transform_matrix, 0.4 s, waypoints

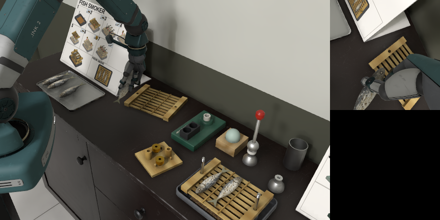R 373 364 956, -30 -52 -80, 40 69 -60, 0, tips 52 42 119, 20 50 122, 5 40 64. Base. Camera 343 -625 1597, 12 79 -60, 99 -15 1
matrix: -0.865 0.400 -0.301 0.373 0.501 0.691 -0.521 0.364 0.000 -0.602 -0.799 0.956; gripper: 0.000; thumb: 0.052 0.042 0.119; index: 0.020 0.050 0.122; middle: 0.005 0.040 0.064
base: 0.000 0.000 0.000

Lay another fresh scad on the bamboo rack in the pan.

matrix: -0.543 0.671 -0.506 0.412 0.840 0.433 -0.327 0.315 0.000 -0.602 -0.798 0.963; thumb: 0.044 0.048 0.119; index: 0.020 0.047 0.121
